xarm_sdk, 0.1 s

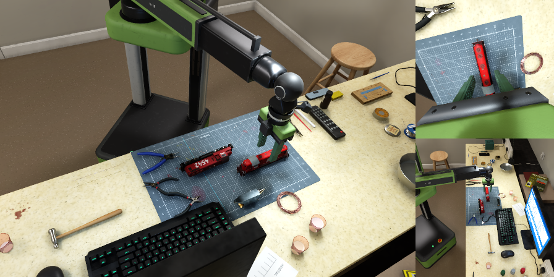R 425 598 72, 0 0 -100, 69 72 0, 54. Camera 1092 561 829, -64 -15 -75, -30 95 7
arm.set_servo_cartesian([424.7, 597.7, 71.6, -179.8, 0.0, 136.1])
arm.set_gripper_position(414)

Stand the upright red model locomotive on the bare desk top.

arm.set_servo_cartesian([424.6, 597.7, 46.5, -179.7, 0.0, 136.1])
